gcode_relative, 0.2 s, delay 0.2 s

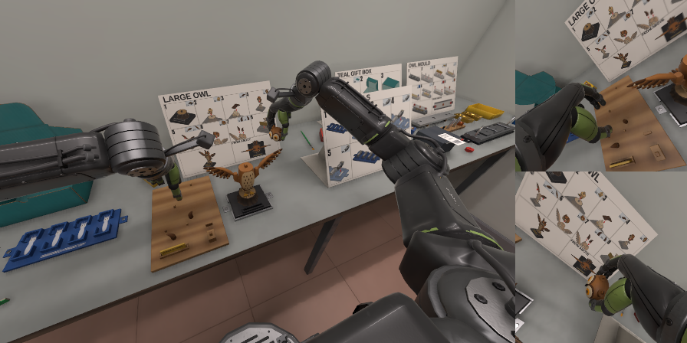R 598 -304 169, 1 1 -100, 99 12 1, 47, tips 15 15 124, 24 76 126, 6 77 125, -10 42 56, -22 42 51. L 472 42 153, 0 -1 -100, -100 -9 0, 41, tips 15 -19 124, 24 -75 125, 6 -75 125, -10 -40 66, -21 -39 60. Base. Camera 100 -32 504, 68 -27 -68, -37 -93 0

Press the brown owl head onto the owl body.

T1 G91 G1 X-13.6 Y18.9 Z10.1 A0.1 B0.3 C8.4 S32.2
T2 G91 G1 X0.0 Y0.0 Z0.0 A0.0 B0.0 C0.0 S41.7
